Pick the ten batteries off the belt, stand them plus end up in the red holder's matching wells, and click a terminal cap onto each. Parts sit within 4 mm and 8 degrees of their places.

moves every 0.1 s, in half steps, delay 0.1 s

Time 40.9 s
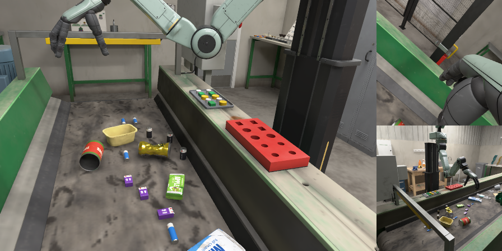C525 R420541468501600500409501458115t519487648i527625649m505626650r484626645e517531485

hold
Rm500498500
Ri497500500m500477498r500488501
Ri495500500m501448482r500451492
Ri493500499m502437455r502430465
Rm502456450r503443438
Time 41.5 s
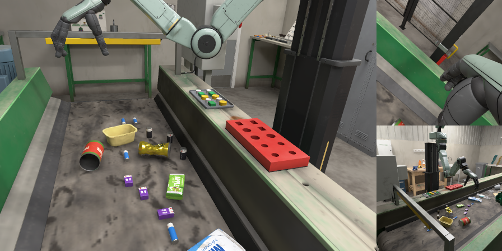C525 R420541468501600500409501458098t519487648i523624649m506583639r483589642e517531485

Rm502482466r503475446
hold
Rm500498492r500500492
Rm500499495
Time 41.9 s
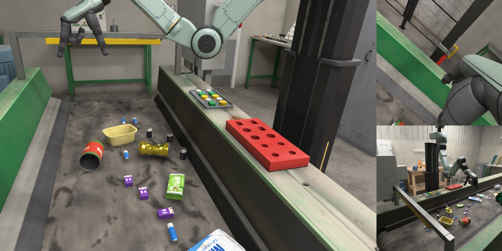C525 R420541468501600500409501458081t520487647i520621650m508553595r486549581e517531485

R500494500
R500480500e500482500
R500464500e500464500
R500456500e500456500
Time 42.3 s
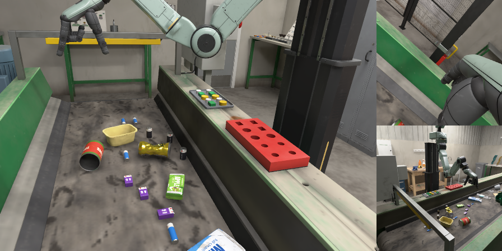C525 R420538468501600500409501458080t520487647i520621650m508552590r486549580e517527485

R502456501e500458500
R500462500e502460501
R500478500e504472500
hold
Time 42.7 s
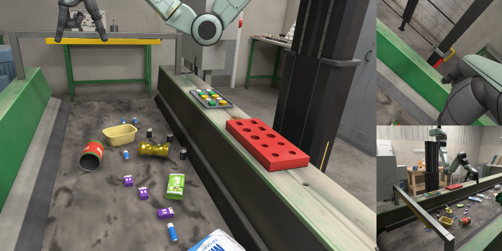C525 R420528468501600500409501458080t520487647i520621650m508552590r486549580e517519485

hold
hold
hold
hold
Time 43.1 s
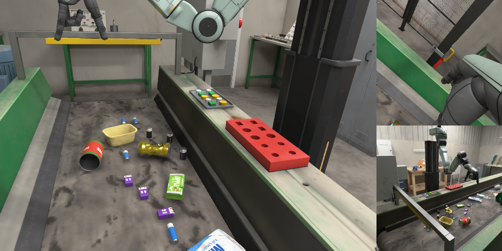C525 R420528468501600500409501458080t520487647i520621650m508552590r486549580e517519485

R502502497501504498500t500503501i500502500
R507508492499508497500t500502500i500499500
R512518486498512495500t500504501
R516526479498518492500t500505501i500497501
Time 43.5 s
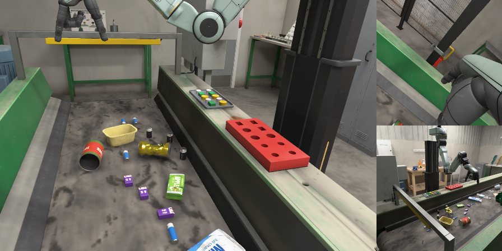C525 R422531467503600500407503464077t520490648i520620650m508552590r486549580e518520483

R522532473497524489500i500496501m500500499
R526536471498526487500t500509502i500491502m500500497r500500498
R527536472499526490500t500502500i500498500m500501500r500499500
R529536473499528490500t500502499i500499499m500500501r500500501
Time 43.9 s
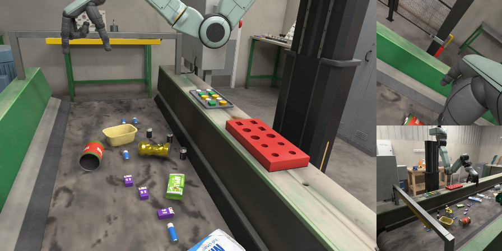C525 R428539459512599495402511485067t520497650i520614651m508552589r487548579e523523479

R530536471499528490500r500500501
R529538468500528491500t500503499i500498499
R529538468500528491500t500505500i500496500
R530538471499528493500t500506500i500495500
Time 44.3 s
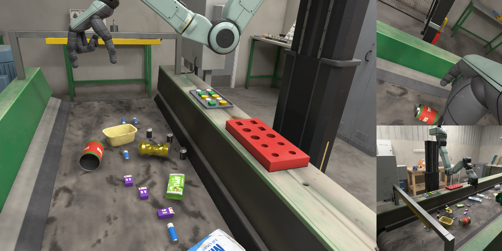C525 R435547453517598492402518504063t520500648i520612650m508552590r486548580e529526475

R529538473499528493500t500506500i500495500
R532540472501530494500t500506500i500495500
R533540470502530497500t499506500i499495500
R534540468502528497500i500496500
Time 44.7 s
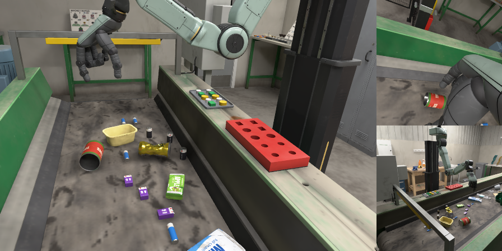C525 R442556447519598488406521527052t520507649i520605650m508552590r486548580e536529471

R535542469502528497500t500513500i501487500m500500497r500500497
R537542470501530498500t500502500i500498500m500501500r500500499
R538542469501530498500t500502500i499498500m500500501r500500501
R538540469503528499500t500502500i499498500
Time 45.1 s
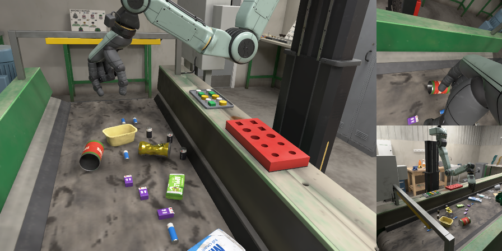C525 R450565440517597485415522548044t519513649i520599650m508553589r486548579e543532469

R537540470503526502500t500504500i500495500r500500501
R534538471503526504500t500505500i500495500
R534536476501524503500t500504500i500495500
R530530480501520503500t500504500i500495500
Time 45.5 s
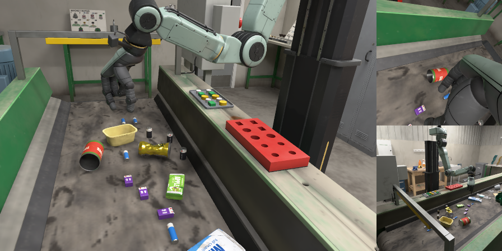C525 R458574433512598484426520565035t519518649i519593650m508552590r486548580e549533467

R521520487502512501500t500504500i500495500
R512512491502506501500t500504500
R506506494t500502500i500496500
Rt501507499i501491499m500500497r500500497
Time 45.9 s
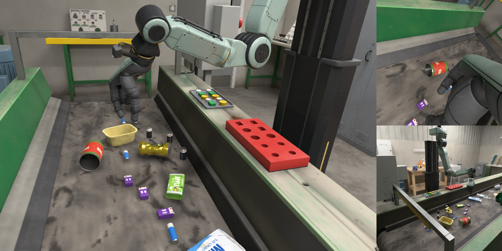C525 R461577431509598484430518570028t519523649i520587650m508552590r486548580e551534466

Rt501500500i500500499m500501500r500500499
Rt500500501i500502500m500500501r500500501
R500500500500502500500t499498500
R502504497500504500500r500500501
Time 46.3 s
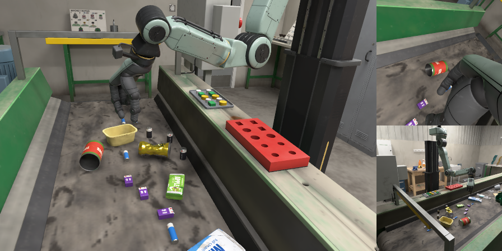C525 R461577431509598484431518570027t519524649i520588650m508552590r486548580e551534466

R508512493500506500500
R518522489501510503500
R528532483503516506500
R535538478503520506500
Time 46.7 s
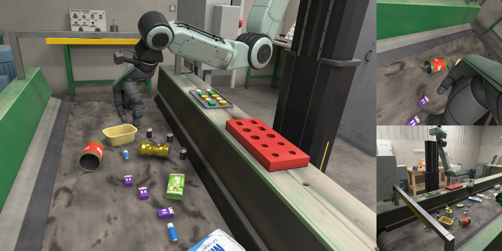C525 R464582428506599484437516576027t519524648i520588650m508552590r486548580e553535466

R540542477503522506500
R540542477504520509500
R540542477503520511500
R539542476501520510500
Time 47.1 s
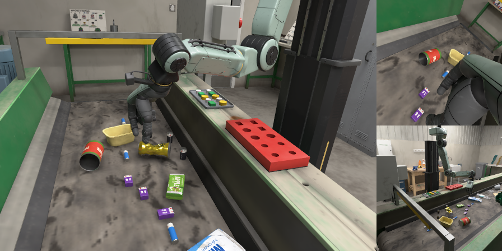C525 R473591423496599487449509586027t519524648i520588650m508552590r486548580e558535465

R540544477501518510500
R540544477502516513500
R541544475499516513500
R542540478499516513500
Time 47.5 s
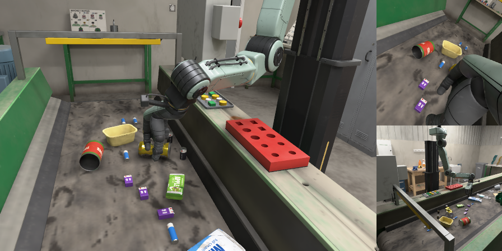C525 R483602417483598489462504592027t519524648i520588650m508552590r486548580e561536463

R542536482499514513500
R537532484499512511500
R531528485499510511500
R522518489498506508500
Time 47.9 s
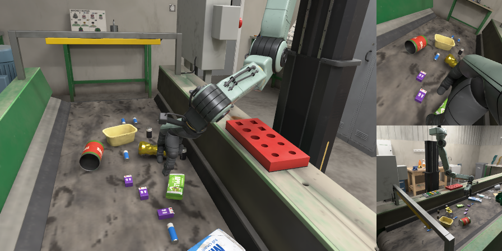C525 R489608414474596491470501595027t519524648i520588650m508552590r486548580e564536461

R512510495
R505506498500502500500
hold
hold
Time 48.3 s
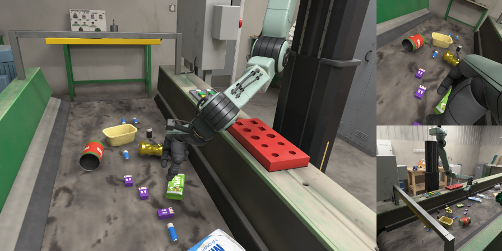C525 R491610414472596491471501596027t519524648i520588650m508552590r486548580e564536461

hold
R500510500e501512503
R500526500e502528501
R500538500e502540501
R500540500e502542501
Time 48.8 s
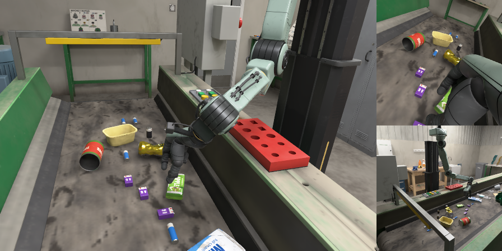C525 R491614414472596491471501596027t519524648i520588650m508552590r486548580e564541461

R500534500e502536501
R500518500
hold
hold
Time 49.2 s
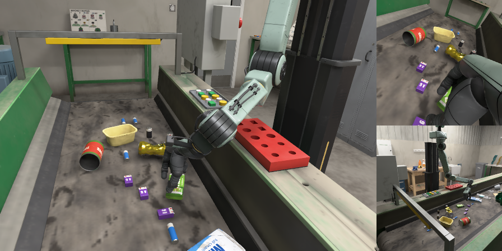C525 R491620414472596491471501596027t519524648i520588650m508552590r486548580e564546461

hold
R501506498
R503514495t501504500i500497500
R507528492499500502500t501505500i500495499m500500499r500500499
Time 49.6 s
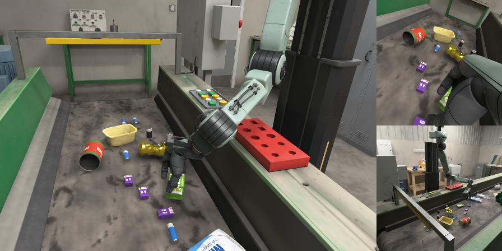C525 R491621413472596491471501596026t519525648i520587650m508552590r486548580e564545460

R508542490t500500501i499499500r500500499
R510550490t500499500i499500500r501500500
R510550490499500502500t501507499i501493499m500500499r500500499
R508548493t500502500i500499500m500500501r500500501
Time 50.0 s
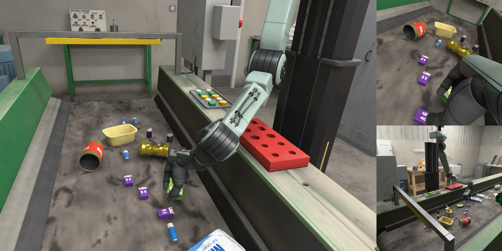C525 R493631411471595491471501596023t520526649i520585650m508552589r487548579e562544455

R506542494t500504500i500496500m500501500r499500500
R505536496t499497501i499503501m500501501r500500501
R501534498
R500530500
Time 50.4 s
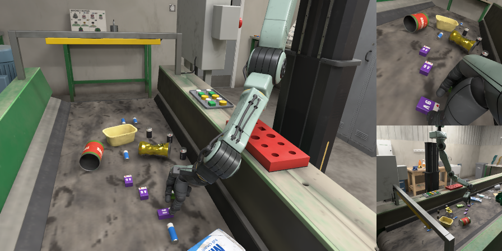C525 R494641410470595491471500596021t520528649i520584650m508553589r487548580e559541450

R500522500t500499500
R500514500
R500506500
R502504501
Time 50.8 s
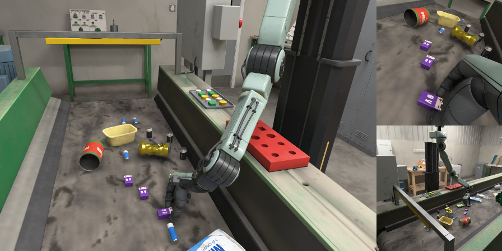C525 R494644410470595490471501596021t519528649i520584650m508553590r487548580e558540447

hold
hold
Rt500504500i501495500
Rt500506500i501494500
Ri501493500
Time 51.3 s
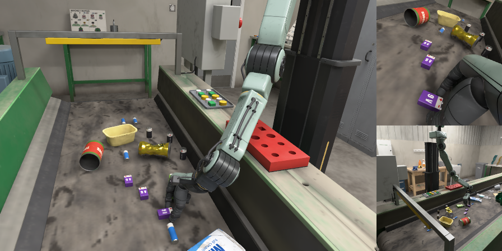C525 R494644410470595490471501596020t520529649i520583651m508553590r487548580e558540447

Rt499506500i500493500
Rt499506500i500493500
Rt499507499i501493499
R500504504t500504499i501497499
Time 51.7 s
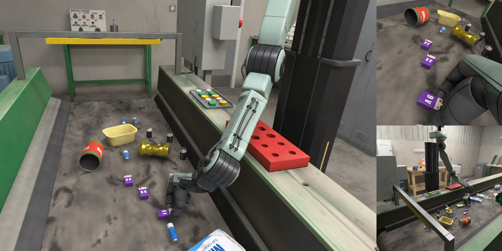C525 R494644409471595490471501596013t520532650i521575651m508553590r487548580e558540447

Rt500511497i501491497m500500498r500500498
Rt501518495i502485495m500499496r500500496
Rt501523493i503480493
R501500503m500500496r500500496
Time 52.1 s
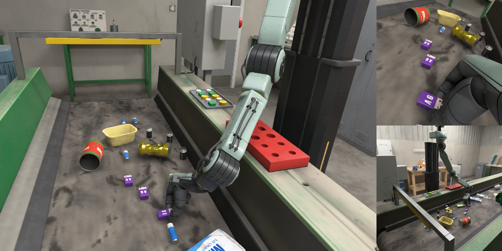C525 R494644410471595490471501596010t520533649i521574650m508552587r487548577e558540447

R501494503t501521494m500500496r500500497
R499486502t502517496i503483495m500500496r500500497
R497478498t502511497i502489497m500500496r500501497
R495472497t502509498i502490498m500500496r500501497
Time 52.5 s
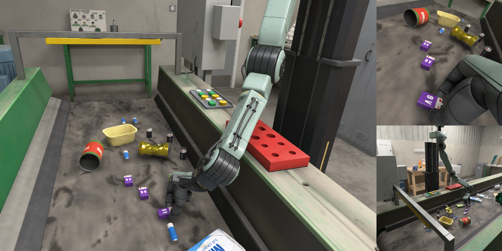C525 R494642410471595490471501596010t519534649i521574650m508552582r487548573e559541449

R494468499i501490497m500500496r500501497
R491462500t501511498i501489497m500500497r500501497
R488456498t501510498i501490497m500501497
R489452496t501511498i501489497r500501498
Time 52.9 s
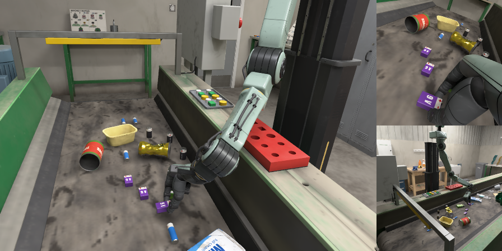C525 R492634409471595490471501596011t520533649i521574651m508553577r487550569e561543453

R489452496i501490497r500502499
R489458499t502512497i502488497
R491468500t502514496i502486496
R494480499t502512497i502488497
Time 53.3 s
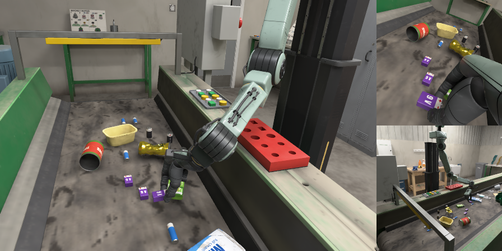C525 R490624409471595490471501596011t520534649i521574651m508554576r487552568e562544456

R498490499t501510498i501490497
hold
hold
hold
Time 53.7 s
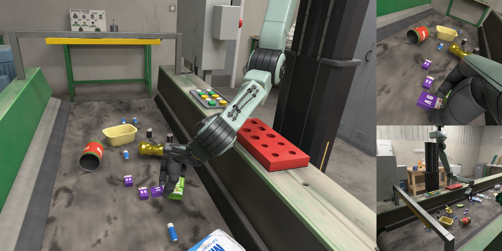C525 R490622409471595490471501596011t520533649i521574651m508554576r487552568e562544456

R502496497502496501500
R507494495504492500500
R512490495507488499500
R516484493509482500500
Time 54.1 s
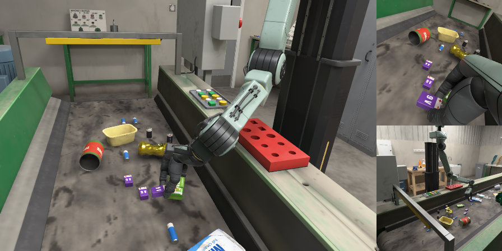C525 R491621408471595492466498594011t520533649i521574651m508554576r487552568e563544456

R520478488512476500500
R523476488514472499500
R523476488516472500500t502511497i502489497
R523476488515474502500t502513497i502487496
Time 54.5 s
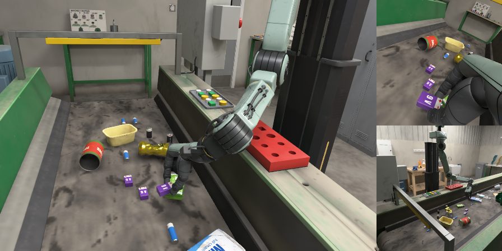C525 R495616406473596496450490586011t520533649i521574651m508554576r487552568e567545459

R524476486513472501500t502515496i502485495
R524476486514472499500t502517495i503484494
R525476489516474500500t502515496i502486495
R525474489515472502500t502517496i503484495
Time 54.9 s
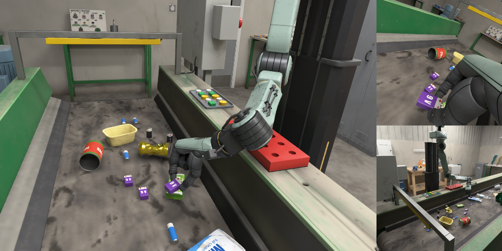C525 R501611403473596501433480571011t520534649i521574650m508554576r487552568e571547462

R526474487515472502500t502519495i503482494
R526476487515474502500t502520494i503480493
R526476487515474502500
R526474490516474500500
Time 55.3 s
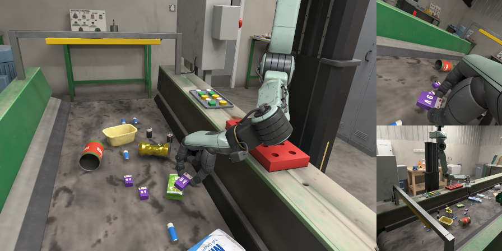C525 R506605400471595507420472553010t520534649i521574650m508554576r487552568e574548466

R526472490518474501500t502514497i502485496
R526472490517474503500t502516496i503484495
R527474488515474502500t502518495i503481494
R530474487517472503500t502520494i503480493
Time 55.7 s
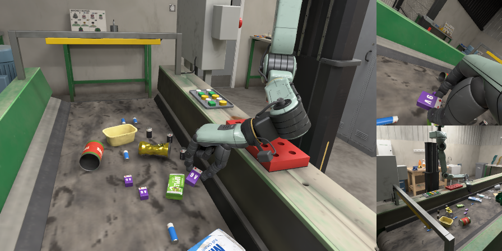C525 R512599398468594513412465531011t520534649i521574650m508554576r487552568e576548469

R529474489517474503500
R527474488517474503500
R529474489516474504500t502517495i503483494
R531472490516474504500t502515496i502485495
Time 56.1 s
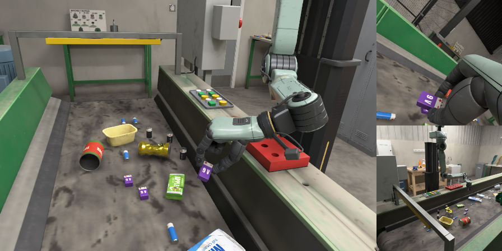C525 R519593396462591519408460507010t520534649i521574650m508554576r487552568e578549473

R529472489517474503500t503517495i503483494
R529474489517474503500t503519495i503481494
R530476492518474505500t502518495i503483494
R532476492517476507500t502520495i503481494
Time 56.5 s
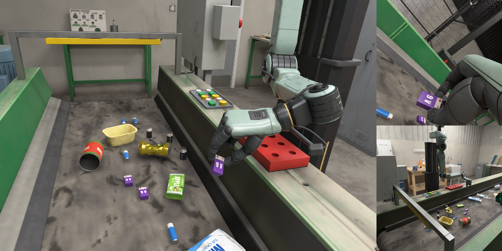C525 R525586394455587522411458483010t521534649i521574650m508554576r487552568e579549477

R532476492517476507500t502520494i503480493
R533476493518474505500t502517495i503483494
R532478495518474505500t501515496i502485495
R532478495517474507500t501513497i502487496m500501500
